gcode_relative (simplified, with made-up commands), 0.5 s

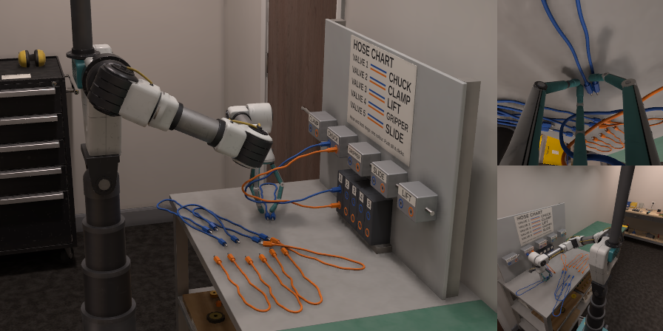R 497 39 19, -3 -24 -97, 39 -90 21, 14, tips 0 -6 199, 23 13 200, -6 4 200. Base. Camera -233 -2191 1025, 28 90 -34, 96 -29 1

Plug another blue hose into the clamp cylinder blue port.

G91 G1 X-0.5 Y-0.6 Z-6.4 A0.0 B-0.2 C0.0 S14.1
M100 (thumb) 0.0 -1.8 1.3
